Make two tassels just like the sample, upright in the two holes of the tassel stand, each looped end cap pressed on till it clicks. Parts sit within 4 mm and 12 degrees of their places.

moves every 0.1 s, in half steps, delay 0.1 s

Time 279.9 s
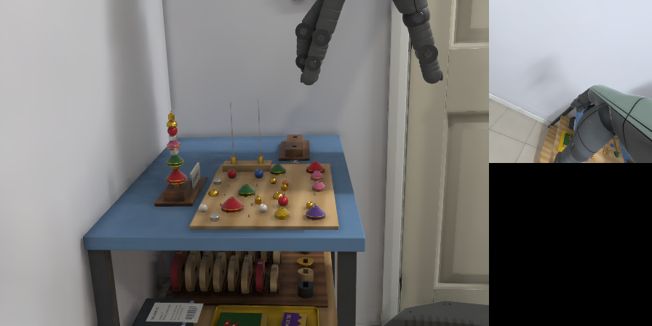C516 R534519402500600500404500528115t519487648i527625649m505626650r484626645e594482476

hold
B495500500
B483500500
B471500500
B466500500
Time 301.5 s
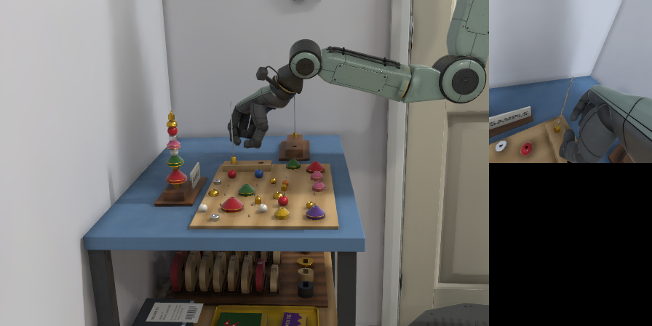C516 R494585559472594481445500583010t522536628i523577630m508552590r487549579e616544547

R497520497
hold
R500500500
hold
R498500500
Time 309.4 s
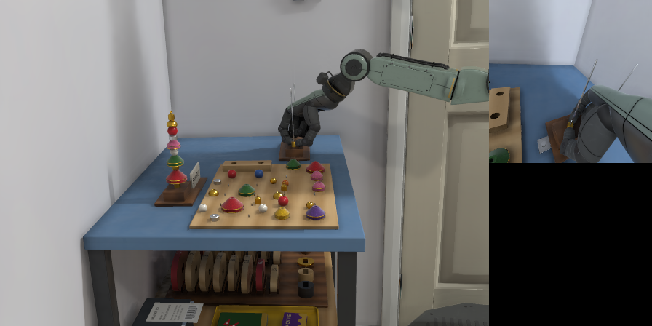C516 R527591585473594479437500578004t523539629i524570631m508554578r487551569e644545543

Ri499507499m500499507r500499506
Rt499498500m500500507r500499507
Rt499502500m500500507r500499506
Rm500500505r500499504
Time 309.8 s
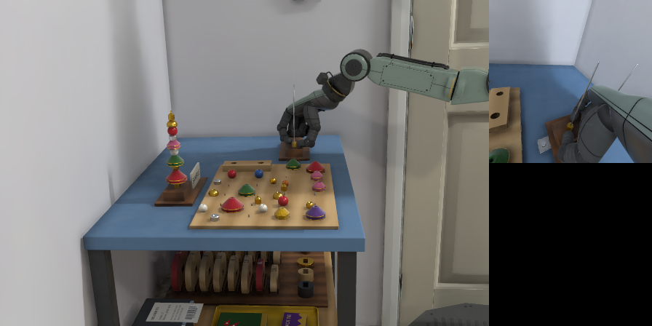C516 R527591585473594479437500578014t523533628i524577630m508553585r487550576e644545543

R500498500t500502500m500500504
R500484500r500499502
R502466500r500500501
R500444498
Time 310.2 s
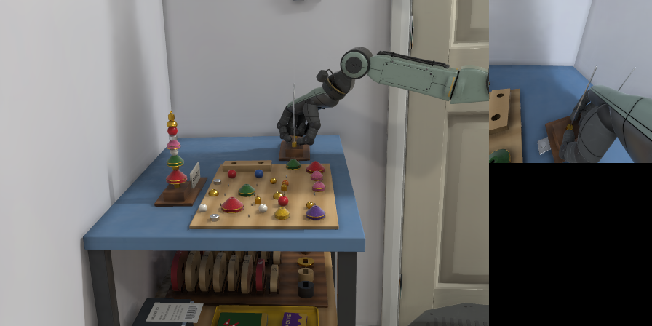C516 R527589585473594479438500578011t522535629i524578630m508553589r487548579e644545543

R499426498
R500416498
R500414500
R500416502
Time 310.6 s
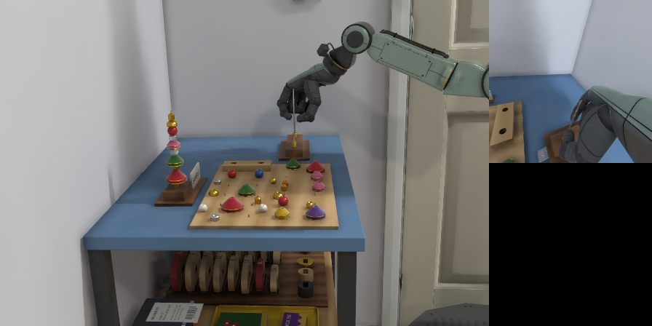C516 R528572585473594479438499578011t523535628i524578630m508553589r487549580e642546544

R500416500
R499416498500500498500
R495424488t500497500i500502500
R482456458501502496500t500494501i499506501
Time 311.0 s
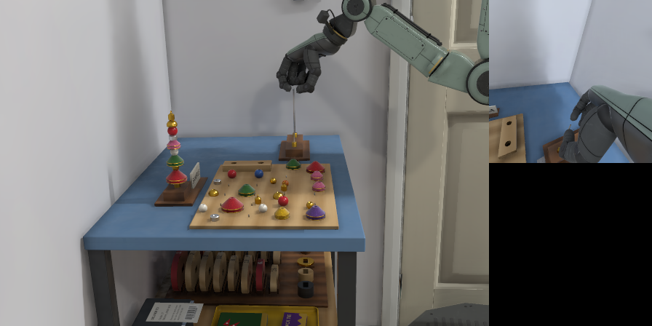C516 R528556585473594479438499578011t523535628i524578630m508553589r487549580e635546547

R469492428501506496500t500490502i499509500
R463516410501508496500t499491501i498510500
R464524406501508494500t499493501i499506500
R466530409501508494500t500497499
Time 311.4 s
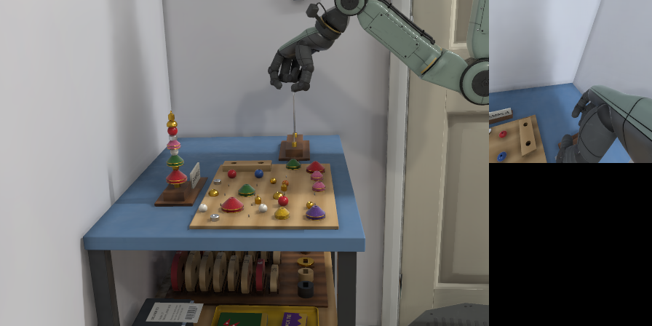C516 R521553569475595482442500581026t522525630i522588630m508553589r487549580e629546548

R465532412501506496500t500499499
R465532411501506496500
R464530408501508496500
R464530408501508496500
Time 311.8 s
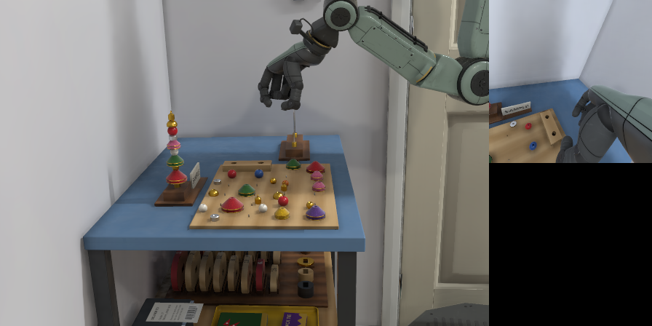C516 R514560549477596485447500585029t522523629i522589631m508553589r487549580e623545545

R464532408501506496500
R464532408501506496500
R466532409501508496500
R467532411501508496500
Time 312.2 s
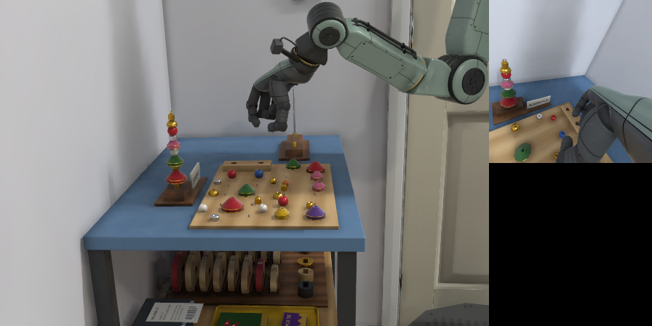C516 R506567528479597489453500588029t522523629i522589631m508553589r487549580e613543539

R467532411501508496500
R467532409501508496500
R468530407501506496500
R468530407501506496500
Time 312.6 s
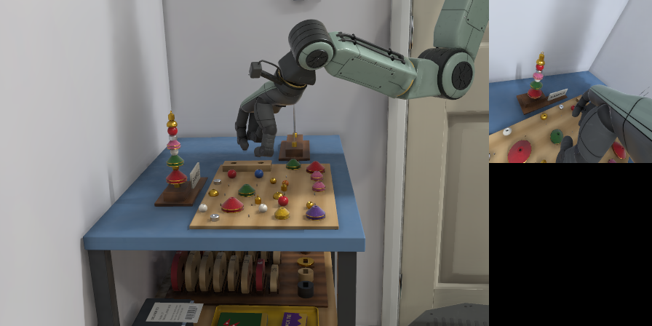C516 R500574511481598492458500591029t522523629i522589631m508553589r487549580e601538529

R468530413501508496500
R472534431501506496500
R479540453
R489538477498502500500
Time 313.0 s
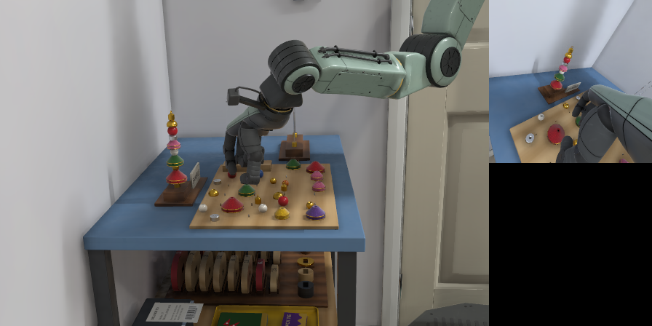C516 R492582491484599495463499593029t522523629i522589631m508553589r487549580e589530516

R498530493
R500518502
R500506502
hold
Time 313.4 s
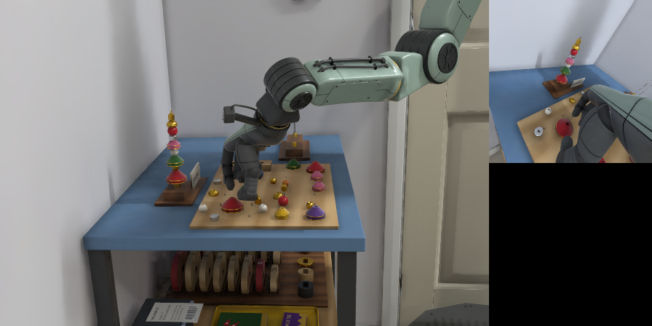C516 R491588490484598494464500593029t522523629i522589631m508553589r487549580e587527514

hold
R497506505
R492512508
R489514510
R492514508
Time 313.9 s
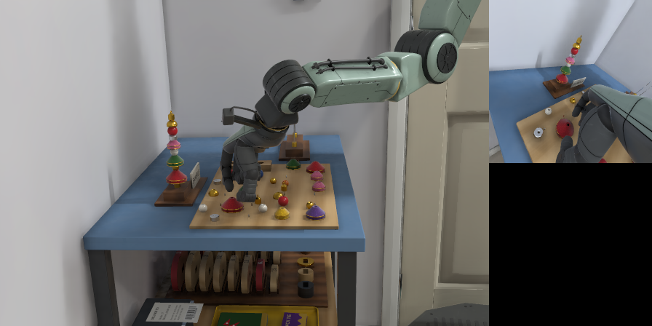C516 R491589490484598494464500593029t522523629i522589631m508553589r487549580e587527514

R497514503
R500514500
R498512500
R498512501
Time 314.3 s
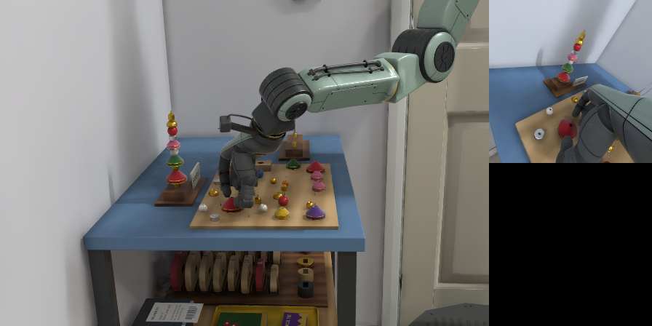C516 R490593491484598494464500593029t522523629i522589631m508553589r487549580e586527514

R500512502
R500510502
hold
hold
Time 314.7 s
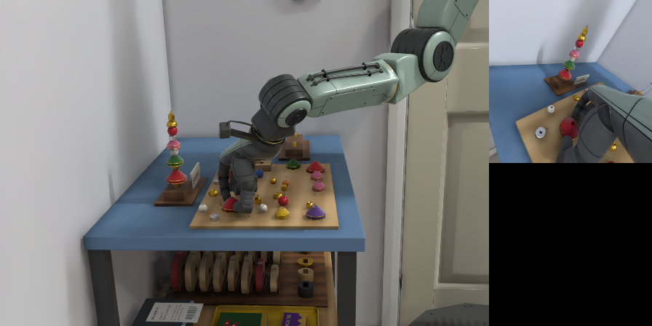C516 R489595491484598494464500593029t522523629i522589631m508553589r487549580e585526514

Rt500502500i500498500
Rt500505500i500495500
Rt500505500
Rt500505500i501495500
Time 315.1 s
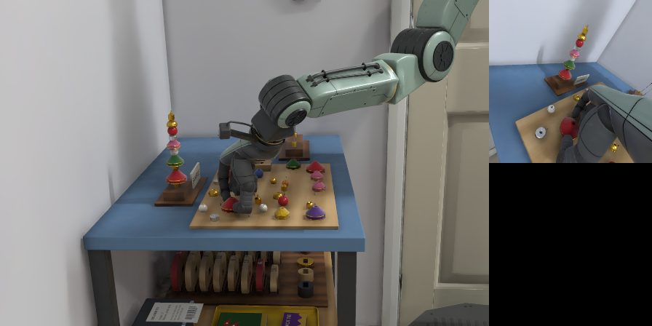C516 R489595492484598494464500593024t522526629i522586631m508553589r487549580e585526514

Rt500501500i501495500
Rt500500499i500498499
Rt500502498i500496498m500500497r500500497
Rt501504498m500500496r500500496
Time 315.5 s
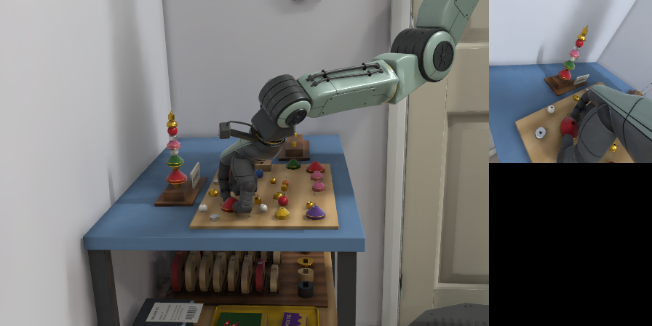C516 R489595492484598494464500593023t522527629i523583631m508553589r487549580e585526514

Rt501505499i501495499
Rm500500496r500500497
Rm500500496r500500497
R502496499m500500496r500500497
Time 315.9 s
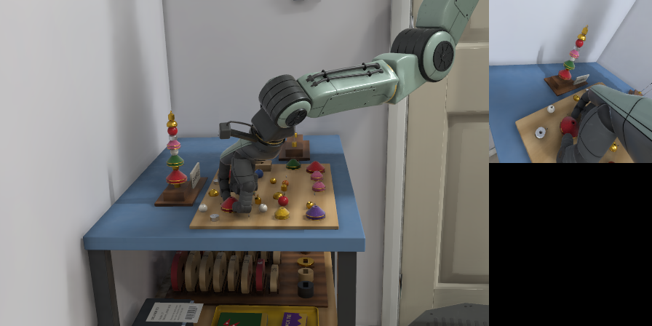C516 R489595492484598494464500593022t523527629i523584631m508553585r487549575e585526514

R502488499m500500496r500501497
R500474500m500500496r500501497
R500462500
R500460500m500500497r500501497
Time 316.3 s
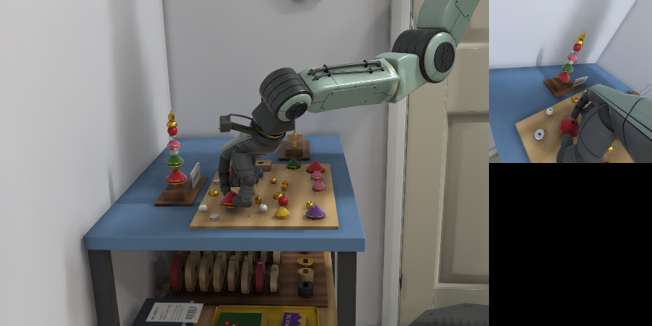C516 R489591491484598494464500593022t523527629i523584631m508553579r487550571e586527514

R500466500
R500480500m500501498r500501498
hold
hold
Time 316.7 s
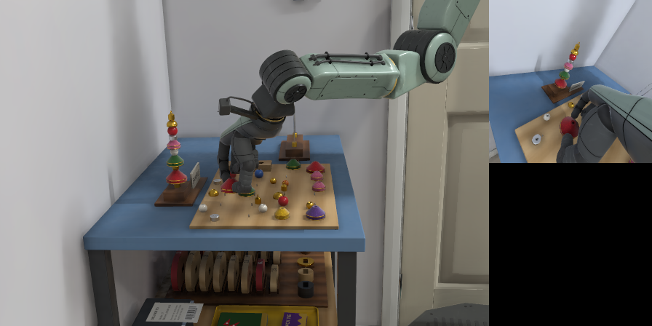C516 R490585491484598494464500593022t523527629i523584631m508554576r487551568e586527515

R505494514
R513486530
R523478553
R531470574
